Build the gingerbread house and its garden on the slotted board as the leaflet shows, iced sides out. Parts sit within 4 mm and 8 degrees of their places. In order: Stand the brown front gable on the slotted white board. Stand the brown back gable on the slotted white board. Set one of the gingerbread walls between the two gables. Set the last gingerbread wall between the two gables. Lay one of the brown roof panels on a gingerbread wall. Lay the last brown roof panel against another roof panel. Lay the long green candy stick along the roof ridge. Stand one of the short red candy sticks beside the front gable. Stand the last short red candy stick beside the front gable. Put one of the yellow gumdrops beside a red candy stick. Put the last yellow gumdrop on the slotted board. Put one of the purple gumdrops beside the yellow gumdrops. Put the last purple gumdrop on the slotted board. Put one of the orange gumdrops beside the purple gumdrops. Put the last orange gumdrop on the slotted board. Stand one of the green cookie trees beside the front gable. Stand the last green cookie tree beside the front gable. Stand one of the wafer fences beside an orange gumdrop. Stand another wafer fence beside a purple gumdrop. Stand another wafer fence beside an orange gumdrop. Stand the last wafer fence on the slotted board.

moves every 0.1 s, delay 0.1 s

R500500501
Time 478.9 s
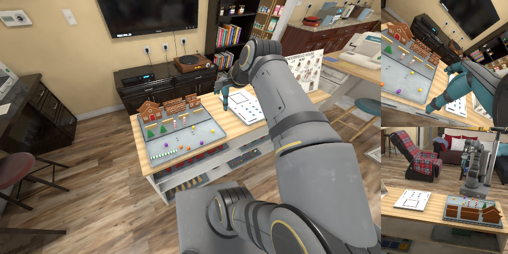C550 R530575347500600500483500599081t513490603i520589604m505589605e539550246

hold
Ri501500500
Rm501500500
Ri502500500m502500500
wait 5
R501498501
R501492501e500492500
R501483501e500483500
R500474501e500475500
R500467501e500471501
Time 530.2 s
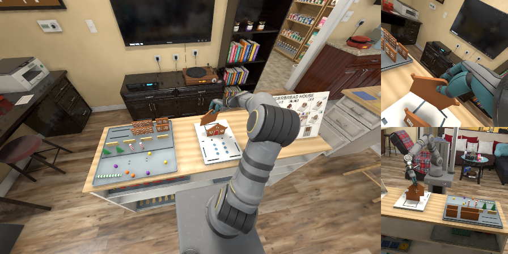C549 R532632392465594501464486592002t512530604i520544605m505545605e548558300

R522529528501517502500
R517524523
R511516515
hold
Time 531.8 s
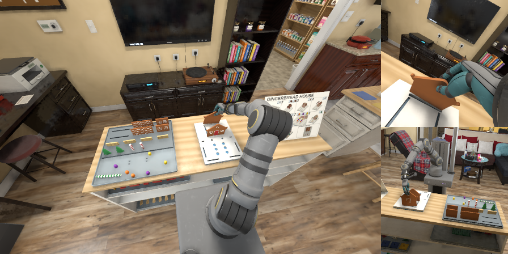C549 R540647404462592512489483598002t512530604i520544605m505545605e554566309

R496502496
R497502502496499500500
R499501508492499499500
R501501510491499498500
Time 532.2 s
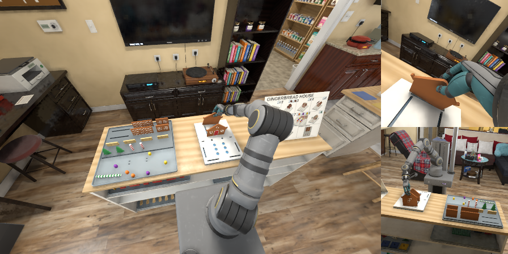C549 R539648403462592510489484598002t512530604i520544605m505545605e553567310

R504501509493499497500
R505500507495500497500
R505500506497500497500
R501501504498500496500
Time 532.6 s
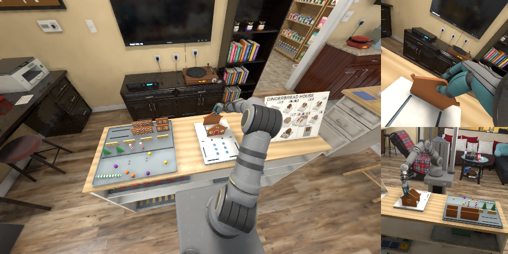C549 R540648406464593503487492599002t512530604i520544605m505545605e550568312

R497502502500500494500
R494502500501500493500
R493502499501500493500
R494502499501500495500
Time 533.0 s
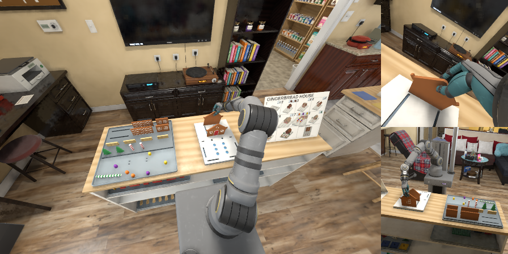C549 R540649407469595502487494599002t513530604i520544605m505545605e548568313

R495503499
hold
hold
hold
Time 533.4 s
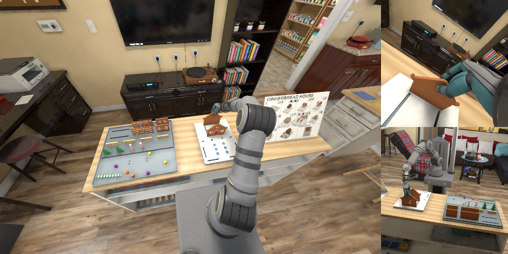C549 R538650406474596503487493599002t513530604i520544605m505545605e547568313

hold
R500501499
R500502499501500499500
R500503498502500499500t501513496i498492497m500495498
R500503498t501510497i499494498m500496499
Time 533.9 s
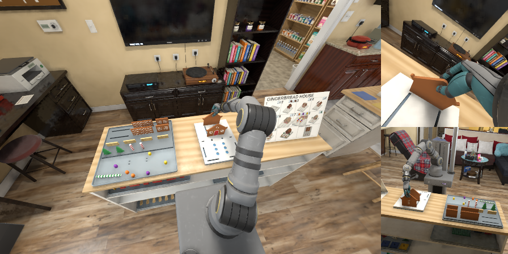C549 R538651406474596503487493599002t513530604i520544605m505545605e547568313

Rt500503499i500498499m500499499
R500500499501500500500t500499500i500501500m500500499
R499499500t500499500m500501500
R500496500t500498500i500502500m500502500
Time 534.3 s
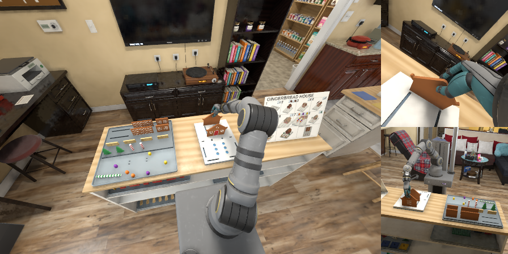C549 R538651406475597505487492599004t512529604i520545606m505546605e547567312

R500487500t500498500i500502500m500503500
R501476500t500495500i500507500m500507500
R501470500t500494500i500510500m500508500
R501469500t501497500
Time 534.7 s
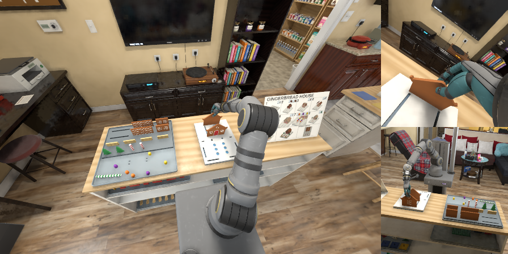C549 R538648406475597505487491599011t512526604i520548606m505550605e547566311

R500477500i500504500
R500487500
hold
hold
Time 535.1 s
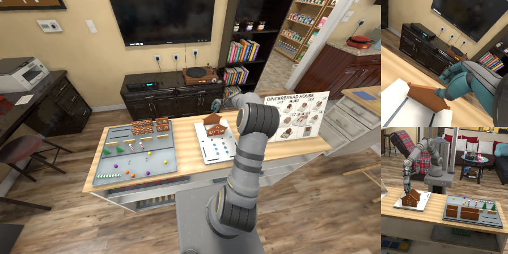C549 R538640406475597505487491599021t513523604i520556606m505556605e545563309

hold
hold
R489501498t500496500i500504499m501505500
R476502495500500498500
R457505492500500495500i500503500
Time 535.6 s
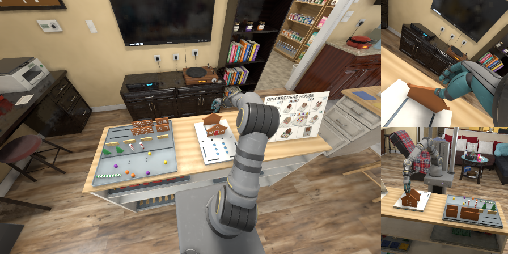C549 R537640405475597505487491599022t513522604i520557605m505557605e544563308

R441507489500500491500m500501500
R429509487501500487500
R423511486501500484500
R419511485501500481500
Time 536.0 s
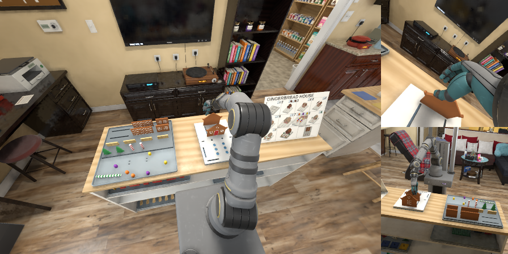C549 R522642402482598505486493599029t513519604i520560605m506560605e536560306

R416510486502499479500e415510483
R414509486503499478500e409521477
R413508486503499477500
R412507486504500478500
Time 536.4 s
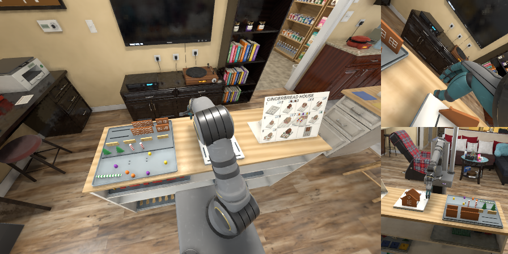C549 R497647398503600505484495599029t513519604i520560605m506560605e511563302

R412507486504500479500
R416508485503500483500
R423510485503499487500
R438509488502499492500
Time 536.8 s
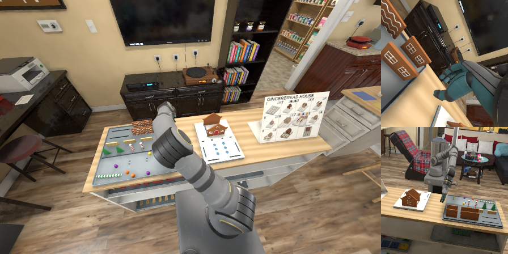C549 R470649394526596508483496598029t513519604i520560605m506560605e487577294

R454508491
R473505494500500498500
R487503497
hold
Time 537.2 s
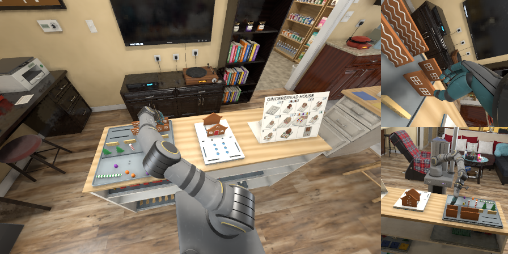C549 R454652390533594510482496598029t513519604i520560605m506560605e480587293

hold
hold
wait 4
R502498500
hold
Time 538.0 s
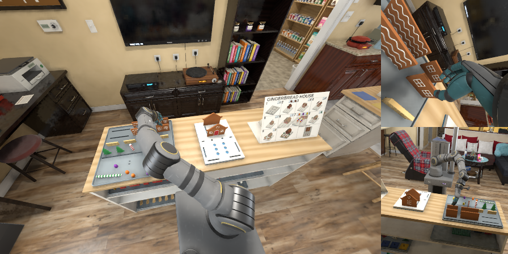C549 R452652390533594510482496598029t513519604i520560605m506560605e480588293

hold
R501499501
hold
hold
R501510500
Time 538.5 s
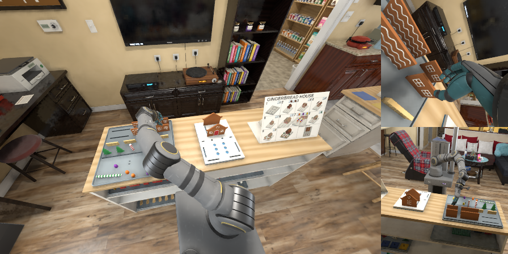C549 R453652390533594510482496598029t513519604i520560605m506560605e480588293

R502520499t500503500i500497500m500498500
R502527499t500505500i500495500m500495500
R502526499i500495500
R501518499t500504500i500495500m500495500
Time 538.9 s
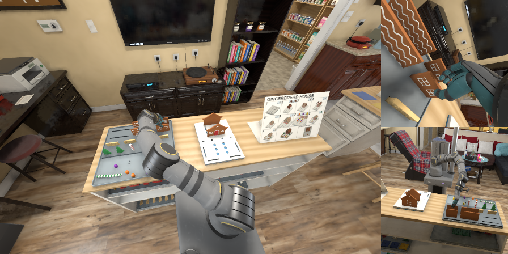C549 R453658390533594510482496598022t513522604i520556605m506557605e479590293

Rt500503500i500495500m500495500
Rt500503500i500495500m500495500
Rt500503500i500494500m500495500
Rt500504500i500494500m500495500
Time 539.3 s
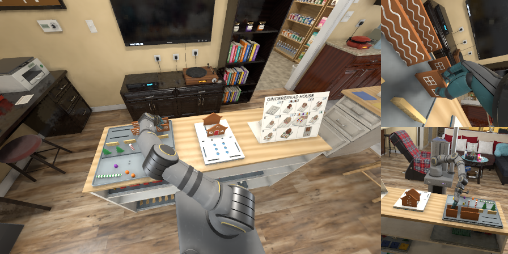C549 R453661389533594510482496598013t513526604i520550606m506551605e478592293

Rt500504500i500494500m500495500
R501497501t500504500i499494500m500495500
R501494501t500499500i499498499m500495500
R501490500t500503499i499497499m500499499
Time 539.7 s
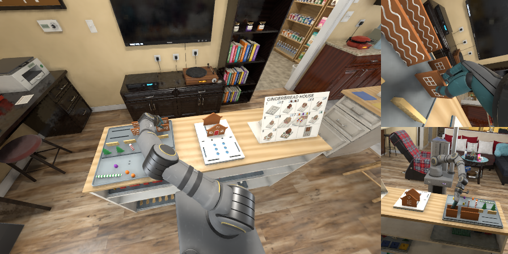C549 R453661389533594510482496598005t513528605i521545606m506546606e478592293

R501486500t500509497i499496498m499498498
R501482500t501515495i499494497m499497497
R501481500500499500500t501515495i498493497m499495497
R501485500
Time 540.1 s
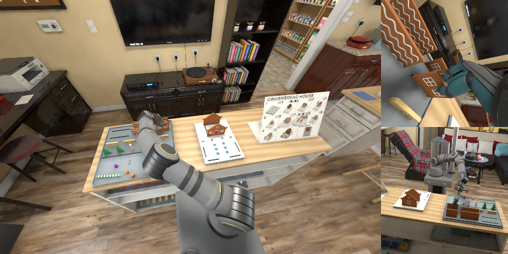C549 R453657389533594510482496598003t513530604i520544605m505546605e479590293

Rt502513496
hold
hold
hold
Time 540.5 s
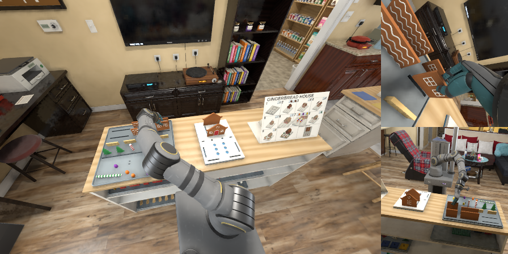C549 R453654389533594510482496598003t513530604i520545606m505546605e480588292

R511494501
R523490502500498500500
R539483502500493500500
R552479502500487501500
R562476502500480501500
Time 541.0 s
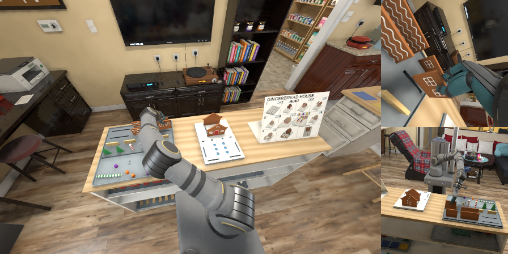C549 R458652390532594511479496598003t513530604i520545606m505546605e482583291

R567476501500475500500
R565477500500473500500
R560477500500472500500
R554477501500472501500e584465513
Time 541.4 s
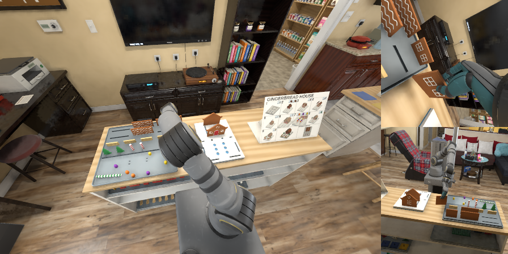C549 R478645391528594518457496590003t513530604i520545606m505546605e498565293

R550477502501473500500e579476509
R547477503501474500500e570485505
R549477503501472500500e563491502
R554475503500469501500e557496501
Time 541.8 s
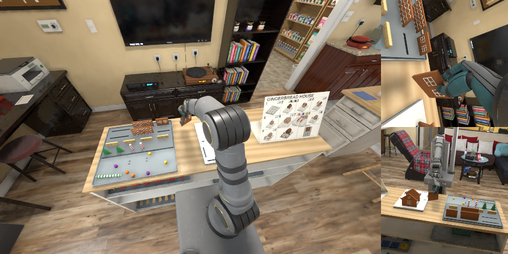C549 R494639391522594525432496574003t513530604i520545606m505546605e523556297

R559474503500465502500e550501503
R563474504500463503500
R565476504500463503500
R567478505500463502500
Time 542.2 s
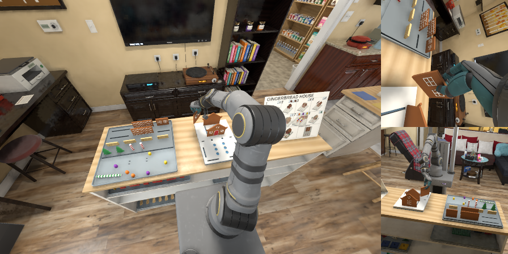C549 R511631392513594531411497546003t513530604i520545606m505546605e539555297

R569482505499464502500
R571488504499465501500
R570500503499470501500
R566514502499476500500t501512495m500495498
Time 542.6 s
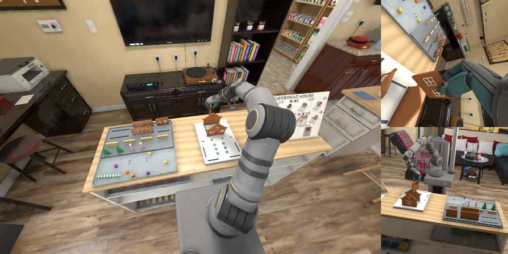C549 R532625394498594533400496508003t513530604i520545606m505546605e550561304

R554524501499484500500
R539528500499491500500
R524523500
R512514500
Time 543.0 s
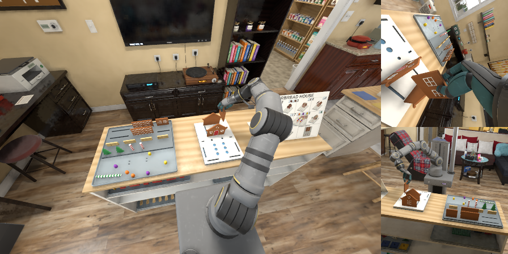C549 R550630394491594532401495486003t513530604i520545606m505546605e559573312

hold
hold
hold
hold
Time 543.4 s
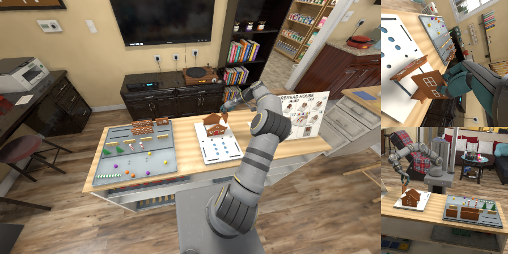C549 R553634394491595531401495485002t512530604i520545606m505546605e561575313

hold
hold
R499500500
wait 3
R500501500500499501500
R501509499500499503500
R501520499500498506500
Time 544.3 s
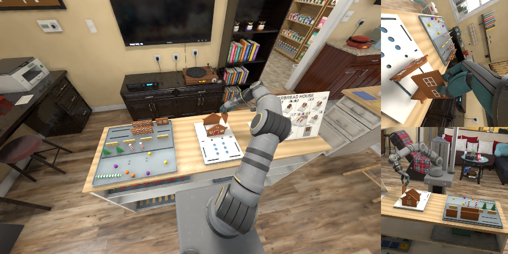C549 R552634394490594531401495485002t512530604i520545606m505546605e561575313

R500532499500498503500
R497541500500499497500
R493542499500499488500
R489539499500499481500
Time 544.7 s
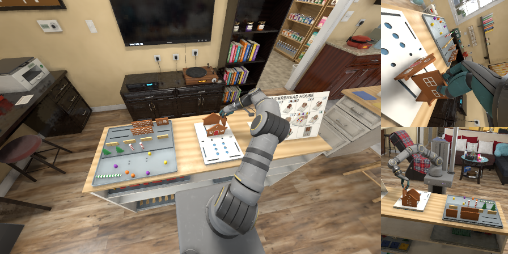C549 R552645394488594531402493483002t512530604i520545606m505546605e562579315

R489532499500499479500
R490525499500499482500
R494518499500500488500
R497514499
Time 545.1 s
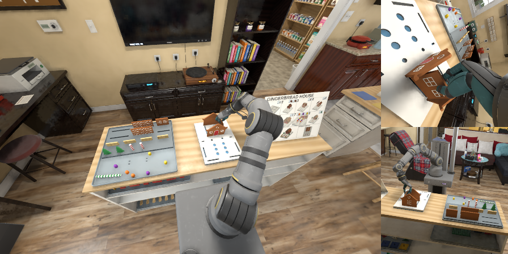C549 R550655394507595531403513482002t512530604i520545606m505546605e557577316

R497509499
R496505499
R496503499
R497501499499500501500
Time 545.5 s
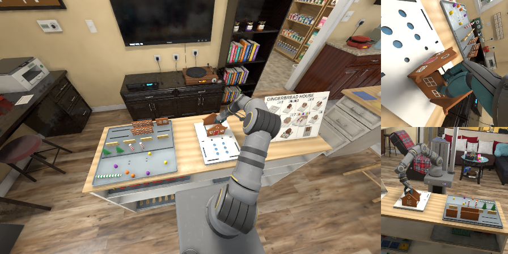C549 R549658394511595531403517482002t512530604i520545606m505546605e556576317

R503500501499500508500
R510499503498501516500t500512497m500494497
R514499506497501520500
R515499508497501520500
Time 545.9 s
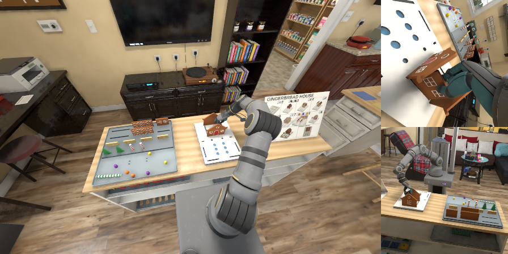C549 R550658394502596529402507483003t512530604i520545605m505546605e558579317

R511500505499501515500
R507501502501500510500
R504501498503500505500
R502502497504500504500
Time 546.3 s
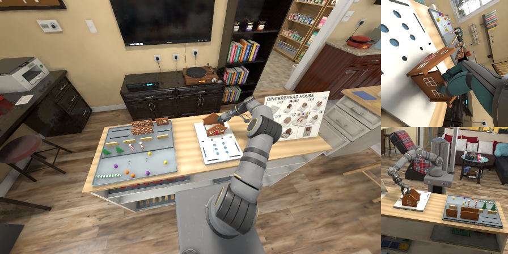C549 R552658395487595528402491483002t512530604i520545606m505546605e563587319

R502503497
R502504497
R501503498
hold
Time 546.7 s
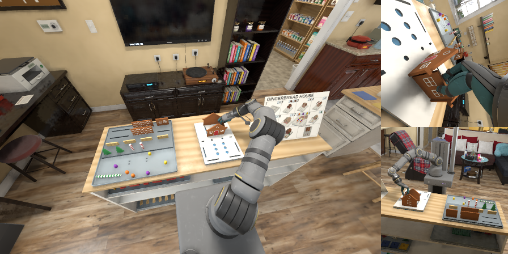C549 R553659395484594531402489483002t512530604i520545606m505546605e565587318

Rt502512496
hold
R500500500
hold
hold
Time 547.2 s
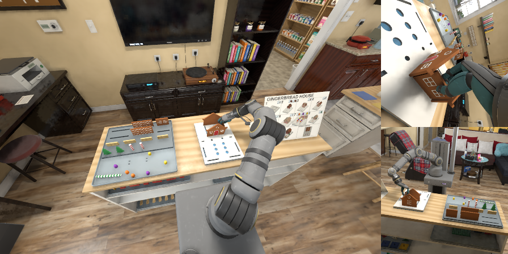C549 R553660394484594531402489483003t512530604i520545606m505546605e566587318

R500501500500500499500
R499502500
R499503500500501498500
R499503500t501509497i499495499m500495498
Rt500503499i500498499m500498499
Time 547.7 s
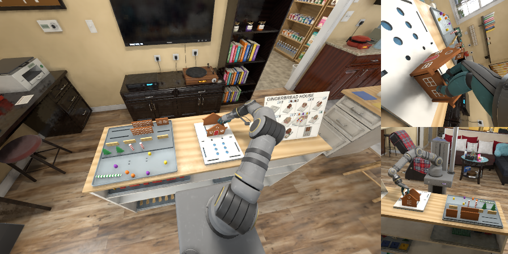C549 R553661394486594531402490484003t512530604i520545606m505546605e565587318

Rt500499500i500501500m500501500
R500499500t500499500
R500497500t500498500i500502500m500502500
R500489500t500498500i500503500m500503500
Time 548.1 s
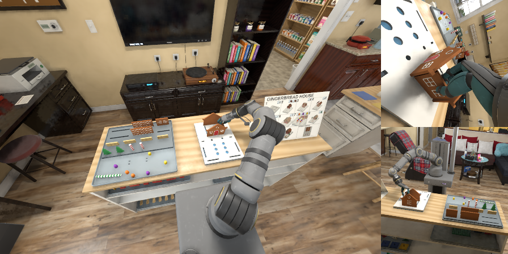C549 R553661394486594531402491484006t512528605i520546606m506547605e565586318

R500480500t500495500i500507500m500506500
R500474500t501494500i500509500m500508500
R500474500t501496500
R500481500
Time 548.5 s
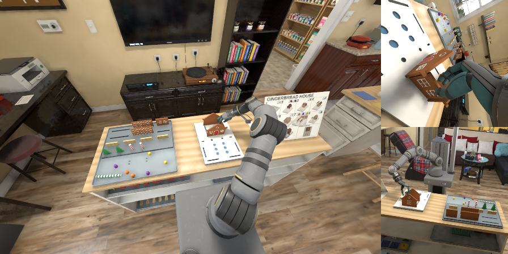C549 R553655394487594531402491484018t512523605i520554606m506554605e565584317

hold
hold
hold
hold
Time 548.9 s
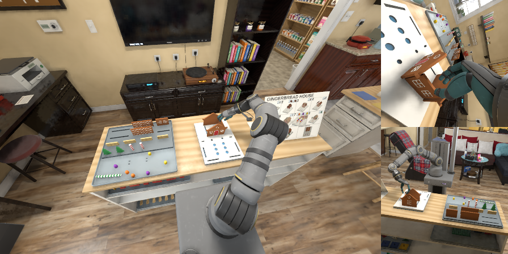C549 R553651394486594531402491484021t513522605i520556606m506556605e564582316

R489497500500501500500t500498500i500502500m500502500
R478494501499502500500t500496500i500504500m500504500
R461492502498508499500
R449491503497514499500
R439493503495521499500
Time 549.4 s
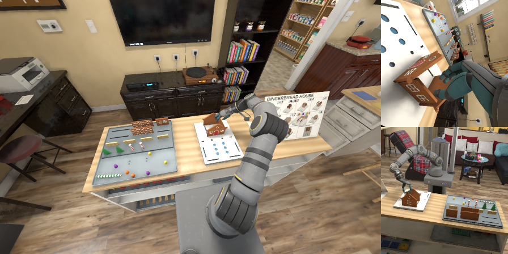C549 R545650395488595530401491489028t513519605i520560606m506560605e560577315

R433495504494526499500
R432498505493531500500
R433499506493533500500
R435500507493535501500
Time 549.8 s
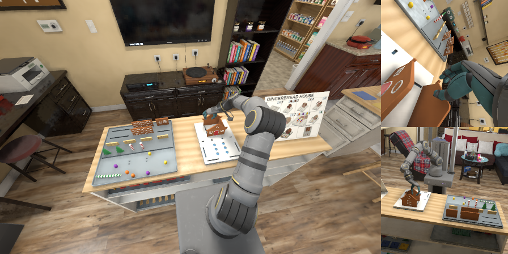C549 R527649396496596527401492513029t513519605i520560606m506560605e553570313

R437500508493536502500
R438500508493537503500
R439501509493537504500
R438501508494537504500
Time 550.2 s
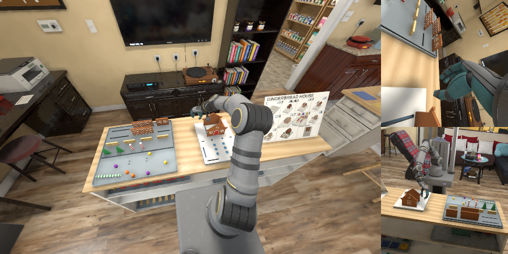C549 R507649398504598518414494550029t513519605i520560606m506560605e541565312

R438501509494537505500
R437501508495536505500
R436502508496535506500
R433502508497533506500
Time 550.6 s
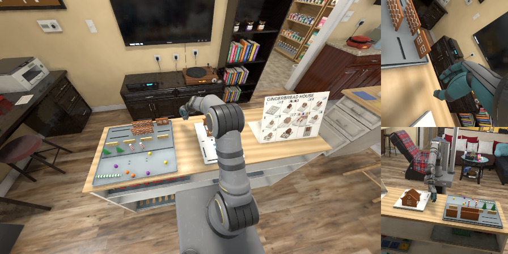C549 R486650400504600507445497583029t513519605i520560606m506560605e515568310

R430501509498531505500e420540483
R430502509499525504500
R432502508500519503500
R443503505501511501500
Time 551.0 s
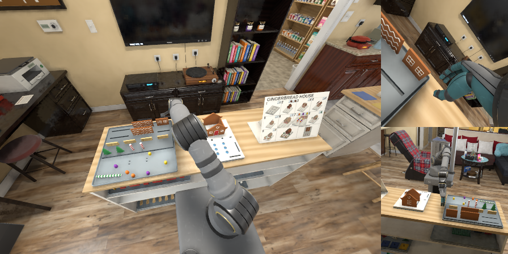C549 R467651403500600503472497596029t513519605i520560606m506560605e498577307

R456504503
R473503502
hold
hold
